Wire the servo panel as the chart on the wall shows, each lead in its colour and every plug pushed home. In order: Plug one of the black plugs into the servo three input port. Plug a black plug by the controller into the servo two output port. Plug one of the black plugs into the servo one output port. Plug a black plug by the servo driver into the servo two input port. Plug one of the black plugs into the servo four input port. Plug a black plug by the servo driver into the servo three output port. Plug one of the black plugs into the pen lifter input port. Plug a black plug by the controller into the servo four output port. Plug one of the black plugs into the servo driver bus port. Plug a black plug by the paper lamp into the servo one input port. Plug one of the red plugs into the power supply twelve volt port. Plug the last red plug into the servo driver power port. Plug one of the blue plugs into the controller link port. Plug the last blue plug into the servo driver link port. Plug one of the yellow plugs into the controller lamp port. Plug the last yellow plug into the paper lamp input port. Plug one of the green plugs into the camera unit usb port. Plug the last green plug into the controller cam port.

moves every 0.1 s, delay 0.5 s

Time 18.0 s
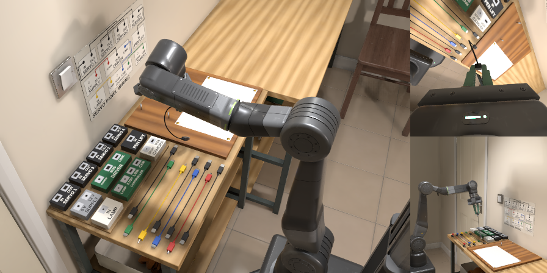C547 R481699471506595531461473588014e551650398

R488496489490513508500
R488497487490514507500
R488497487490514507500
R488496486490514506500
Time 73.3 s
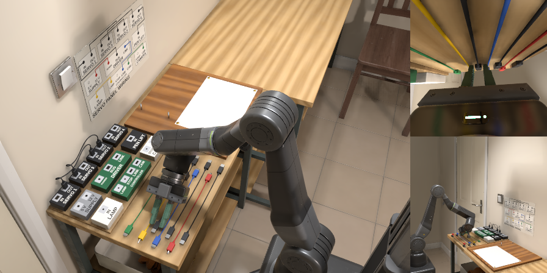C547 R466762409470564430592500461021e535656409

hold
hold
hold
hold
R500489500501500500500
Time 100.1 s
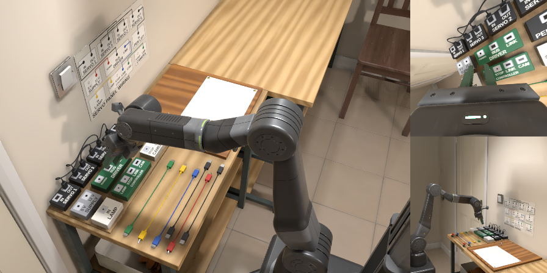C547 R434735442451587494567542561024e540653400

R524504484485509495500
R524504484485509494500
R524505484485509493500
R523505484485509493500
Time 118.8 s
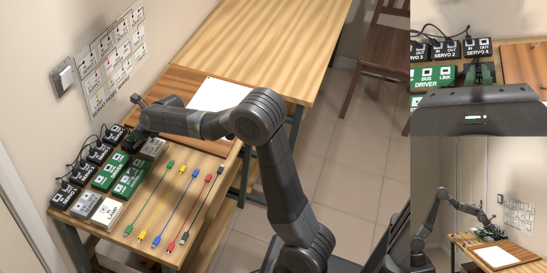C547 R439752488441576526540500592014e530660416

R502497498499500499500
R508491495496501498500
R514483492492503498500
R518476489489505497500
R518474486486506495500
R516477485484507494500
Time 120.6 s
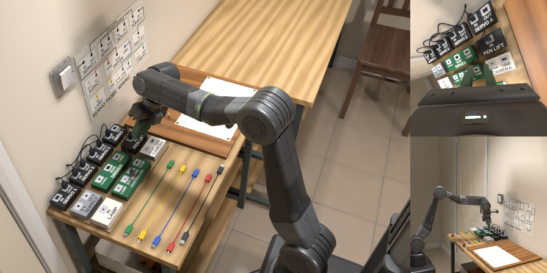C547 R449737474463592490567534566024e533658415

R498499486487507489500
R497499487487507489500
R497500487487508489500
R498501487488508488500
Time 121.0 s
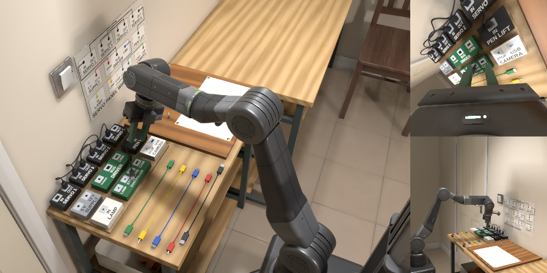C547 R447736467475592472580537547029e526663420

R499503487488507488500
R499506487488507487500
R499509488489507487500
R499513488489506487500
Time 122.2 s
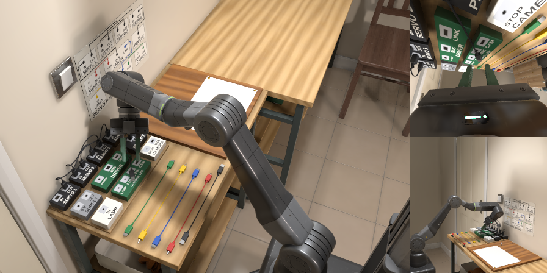C547 R444744453503574433600504508029e510677430

R501514491493503498500
R501517491494502498500
R501514492497501500500
R501507495
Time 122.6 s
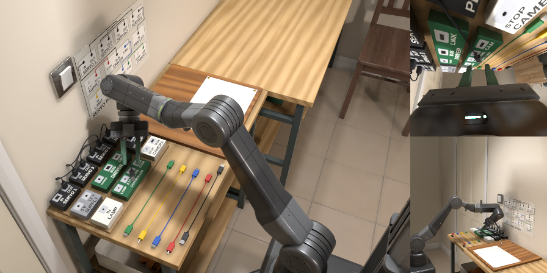C547 R445746453504572431600501506029e509678431

R501501498499500500500
hold
R500500500500500500471
hold
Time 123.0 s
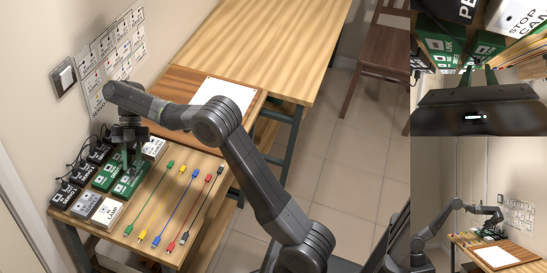C547 R445752450503567426600499504029e507680433

hold
R501499499
hold
hold
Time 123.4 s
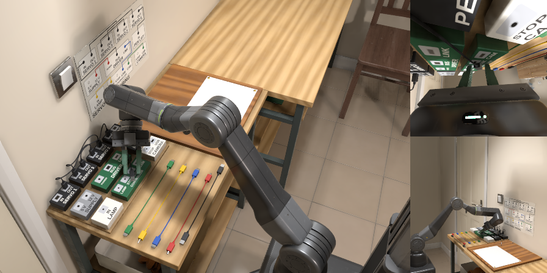C547 R445753449503566425600500503029e507681433

hold
hold
R501494500502499503500
R500488501505498506500
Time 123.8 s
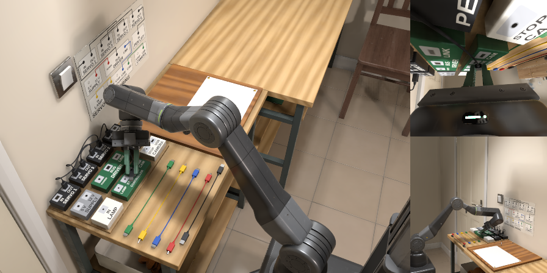C547 R445753449503566425600500503014e507681433

R500484503508497509500
R499484506509495511500
R498486509511494512500
R496489512512494513500
R496492514512494513500
R495494516512494512500
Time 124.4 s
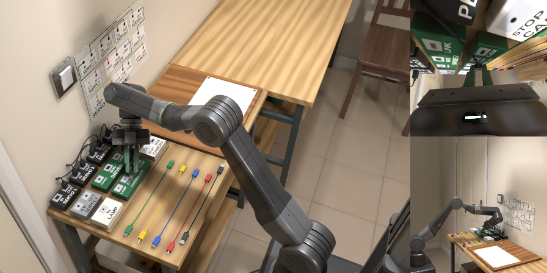C547 R445750450500570428600505505014e510677430

R494496517512494512500
R494497518512493512500
R494498519513493511500
R494499519513493511500
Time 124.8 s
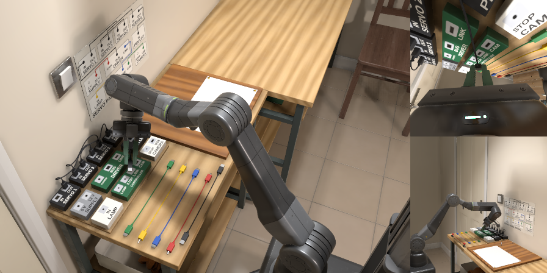C547 R444745453493578438597520515014e513673428

R494499519513493511500
R494499520514493510500
R493498520514492509500
R493498519514492509500
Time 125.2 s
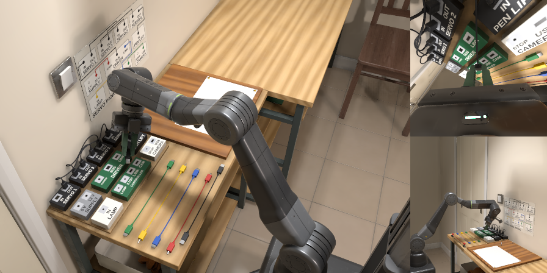C547 R441743461484586452590533529014e516671426

R494498520514493509500
R494498520515493509500
R493499520515492509500
R493498520515492508500
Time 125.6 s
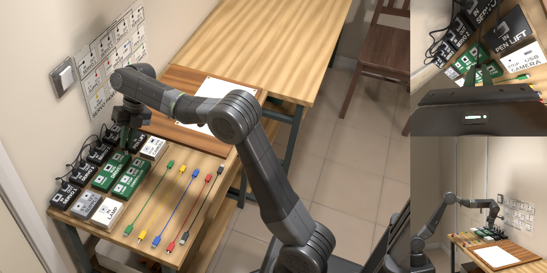C547 R438743470475591467580539545014e518669425

R493498521515493507500
R493498521516493507500
R492500520516493507500
R492500519516493506500
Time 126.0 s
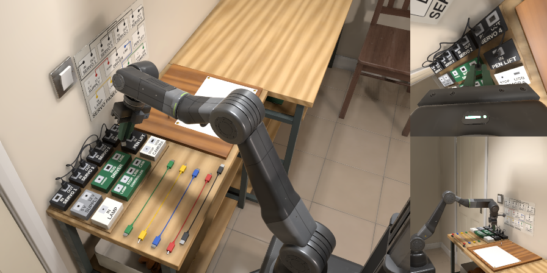C547 R435743479466592483569537562014e520668424

R492502518516493506500
R491503516516493506500
R491506514516494505500
R491507513515495504500
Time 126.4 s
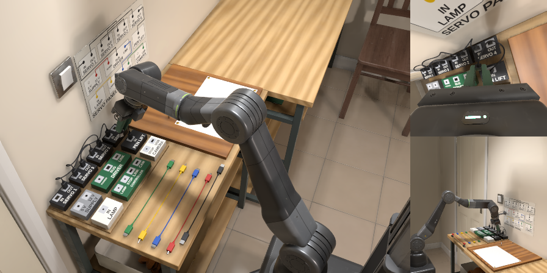C547 R432743488457590499557529577014e521667424

R492507509512496503500
R494506505508497502500
R497503501504498501500
R499500500502499501500
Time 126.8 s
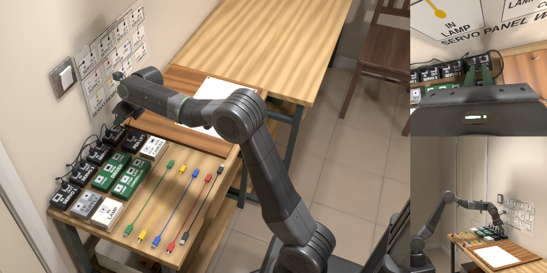C547 R428744496448584514546514588014e521667424

hold
R501499499
R501500499
R501501499
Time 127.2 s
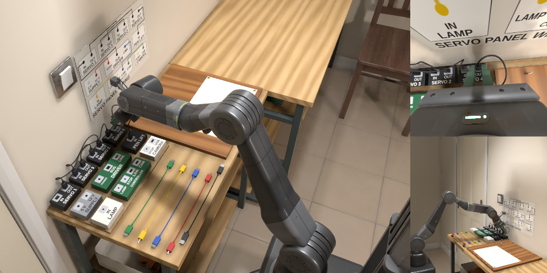C547 R424747501443578526540499592014e519668424

R500502499
R500503499
R500503500
R501504500
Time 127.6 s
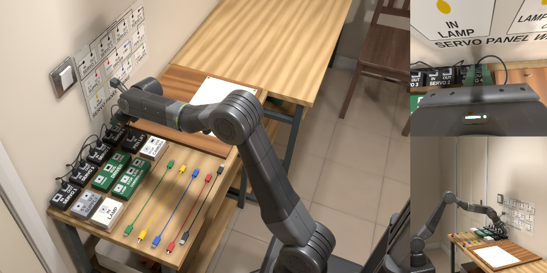C547 R424747500443578526539498592014e519668424

R501505499
R501505499
R501506499
R501508499
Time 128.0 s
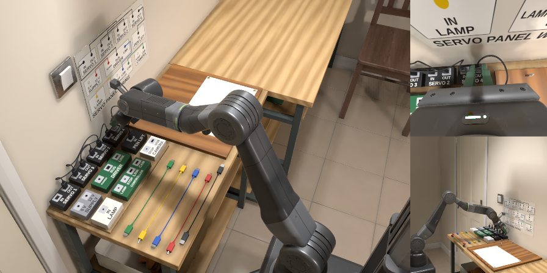C547 R424749500443578526539498592014e518668424

R501508499
R501510499
R501512499
R501513499
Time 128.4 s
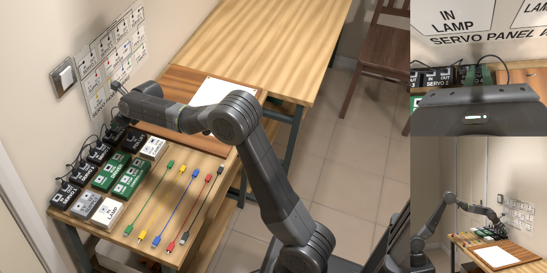C547 R424750501442577526539498592014e518668424

R501512499
R501514499
R501517500
R500500500500500500500
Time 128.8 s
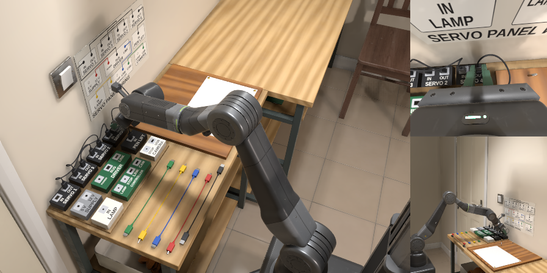C547 R424752500442577527539498592014e518669425

hold
hold
hold
hold
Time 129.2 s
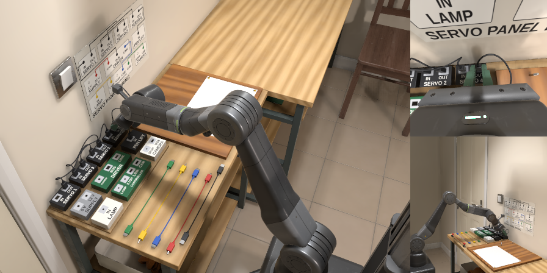C547 R424752500440575527539498592014e518669425

hold
R501499499
hold
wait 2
R501499500500500500510
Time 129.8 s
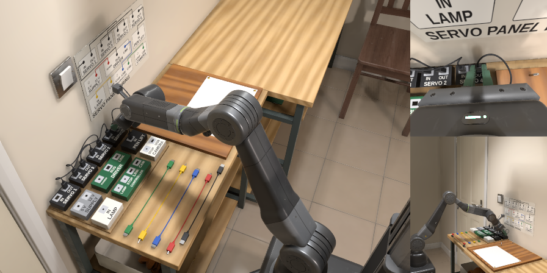C547 R424752500440575527539498592014e518669424

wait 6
R500499499
R501497498
R507491496498501500500
R514483494495502500500
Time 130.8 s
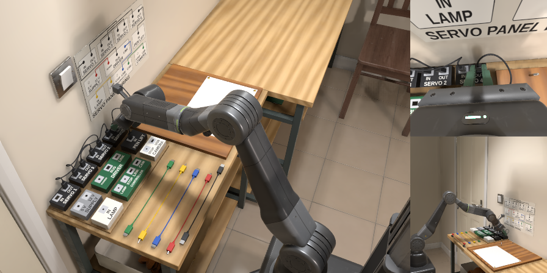C547 R424752500440575527539498592015e518668424

R522473490492504500500
R527466487489505500500
R530463486486507500500
R529466485484508500500
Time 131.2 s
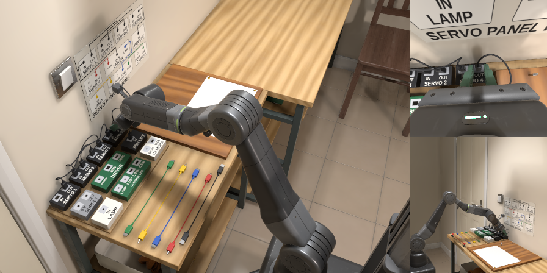C547 R424751500440576527540498592024e518668424

R526475480483508499500
R525486474483508498500
R523495468483508498500
R523500465483508498497
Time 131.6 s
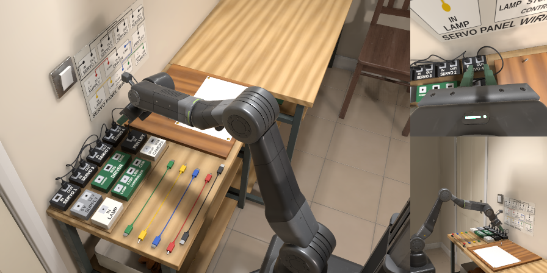C547 R435738495442579519547513587024e529661419

R523504463483509498500
R523505462484509497500
R522507461484508496500
R522508461484508496500
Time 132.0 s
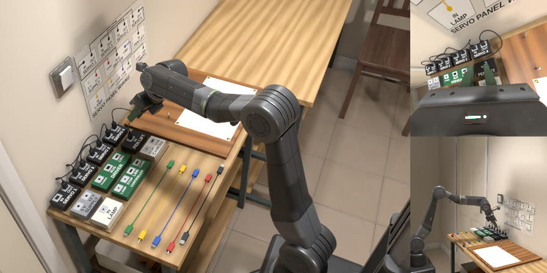C547 R445731487444583508556531577024e536657415

R521508462484509496500
R521508462484509496500
R521508463484509495500
R521508463484509494500
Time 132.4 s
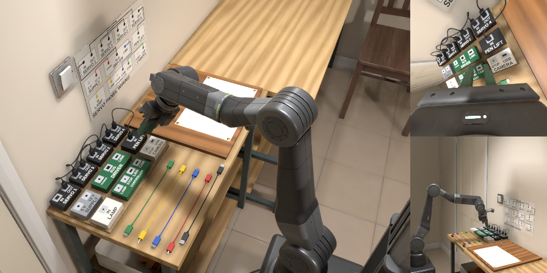C547 R455733469448585493568546557021e546653408

R520507464484508494500
R520507465484508494500
R519508466484508494500
R519507466485508493500
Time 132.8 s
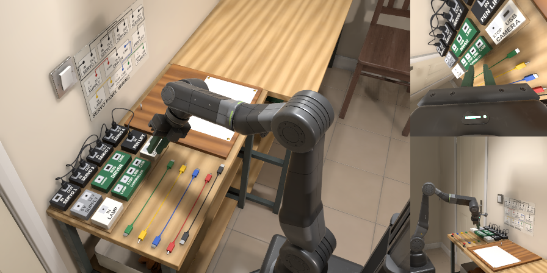C547 R463736454450585481576553538021e551651403

R519507467485508492500
R518507467485508492500
R517508468485508492500
R517509469486508491500
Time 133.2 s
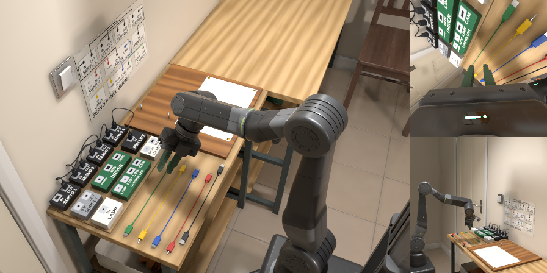C547 R471740439454583468584552515021e556649399

R516510471486508491500
R514511472485507491500
R513513474485507490500
R511515476486507490500
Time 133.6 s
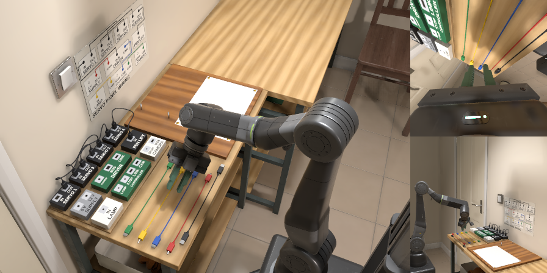C547 R479743425458579455590543493021e561649395

R508516479487506490500
R505517483488506491500
R502516489490505492500
R501512494493503494500
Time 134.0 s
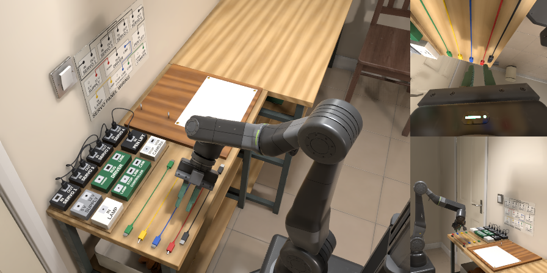C547 R485748412463573443593527474021e562648394

R500506497
hold
hold
hold
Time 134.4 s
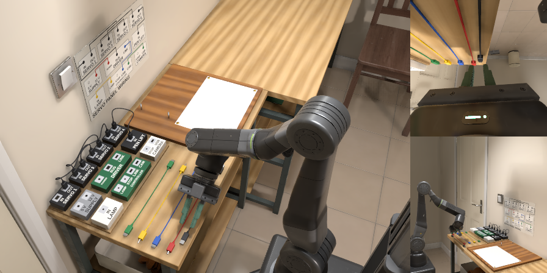C547 R488756404467566432592506461021e555649398

hold
hold
R500501500
hold
R500500500
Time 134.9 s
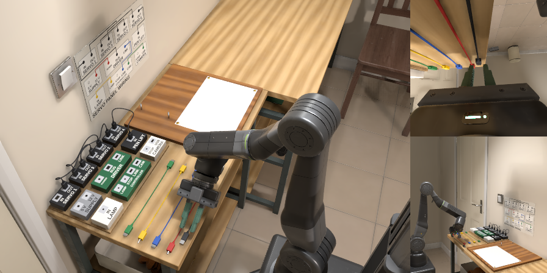C547 R488757403468565431592503460021e553650400

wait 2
R499504495499501499500
R497508491498501498500
R497509491498500498500
R498508494
R499505497
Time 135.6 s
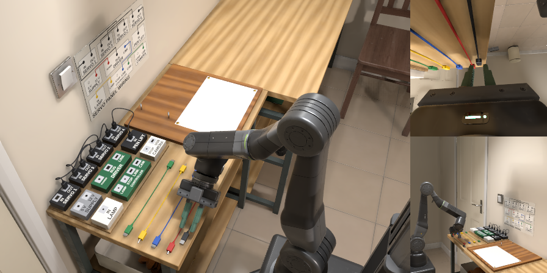C547 R488758403468565431592503460021e553650400

hold
hold
R501500500500500500479
hold
